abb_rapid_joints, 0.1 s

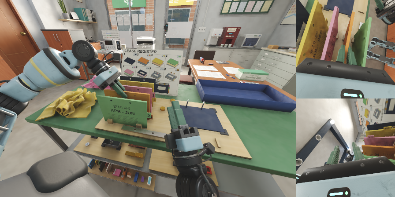R joints 63 7 -58 120 -54 -28 -20, 475 107 171, 64 58 50, 37 33 -87, 40. L joints 109 77 -52 109 117 -82 -34, 484 327 142, 21 -58 -79, -94 -35 1, 8. Torso joints 279. Base. Head 32 35. Camera 227 46 377, 70 43 -57, 53 -85 0
T_ROB_R: MoveAbsJ [63.4,6.7,-58.0,120.1,-53.8,-28.3,-20.2], vmax, fine, tool0;
T_ROB_R: g_MoveTo 40.2;
T_ROB_L: MoveAbsJ [109.5,76.8,-52.2,109.0,116.7,-82.0,-34.4], vmax, fine, tool0;
T_ROB_L: g_MoveTo 7.8;
Set_torso [279.5];
Set_base [0.0,0.0,0.0];
Set_head [31.8,35.0];

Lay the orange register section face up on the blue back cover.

T_ROB_R: MoveAbsJ [62.8,8.0,-57.5,121.1,-53.7,-27.9,-19.9], vmax, fine, tool0;
T_ROB_R: g_MoveTo 50.2;
T_ROB_L: MoveAbsJ [111.6,75.8,-52.1,108.5,116.6,-83.3,-32.5], vmax, fine, tool0;
T_ROB_L: g_MoveTo 0.1;
